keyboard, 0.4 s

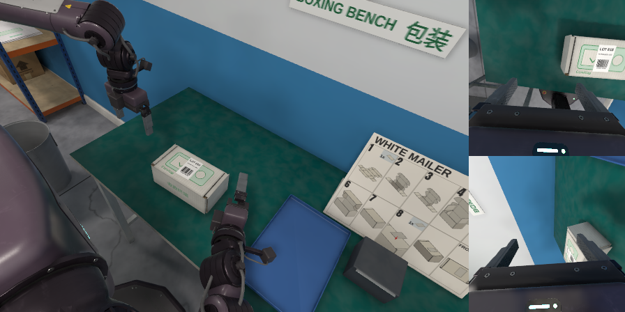R 56 535 354, 16 24 96, -13 97 -22, 110. L -250 513 579, 0 100 0, 84 0 -54, 110. Base. Camera 732, 7 74 67, 100 -9 0

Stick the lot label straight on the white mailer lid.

esc
